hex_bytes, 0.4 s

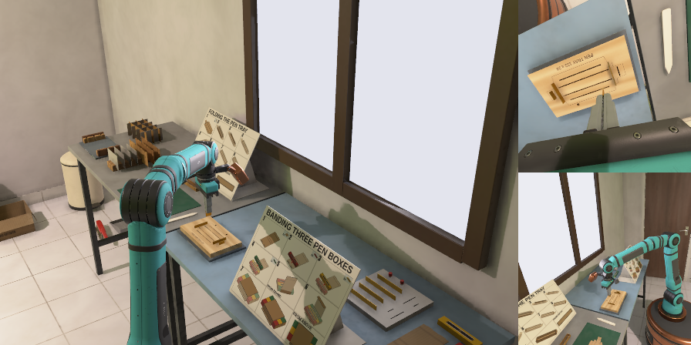R -206 1010 1815, 1 100 -1, -45 1 89, 1. Base. Camera 1115, -1 43 90, 100 2 0

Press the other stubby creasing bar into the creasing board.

8DF96794A8008016C8FEE800800800
